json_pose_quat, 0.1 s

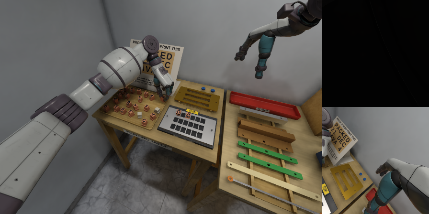R 685 -369 257, 0 0 -100, 100 0 0, 119, tips 21 -14 152, 30 130 154, 6 130 155. L 755 -42 45, -1 0 -100, 71 71 0, 4, tips 21 -41 153, 24 -76 154, 9 -55 79. Base. Head -3 46. Camera 244 -4 490, 70 -3 -72, -5 -100 0
{"right": {"position": [0.685, -0.369, 0.257], "rotation": [0.000, 0.707, 0.707, 0.000], "gripper": 0.119, "thumb": [0.021, -0.014, 0.152], "index": [0.030, 0.130, 0.154], "middle": [0.006, 0.130, 0.155]}, "left": {"position": [0.755, -0.042, 0.045], "rotation": [0.002, -0.381, -0.924, 0.001], "gripper": 0.004, "thumb": [0.021, -0.041, 0.153], "index": [0.024, -0.076, 0.154], "middle": [0.009, -0.055, 0.079]}, "base": [0.000, 0.000, 0.000], "head": [-0.050, 0.800]}

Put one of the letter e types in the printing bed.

{"right": {"thumb": [0.021, -0.013, 0.152]}, "left": {"position": [0.755, -0.042, 0.064], "rotation": [0.003, -0.382, -0.924, 0.001], "gripper": 0.000, "thumb": [0.022, -0.054, 0.149], "index": [0.026, -0.064, 0.151]}}
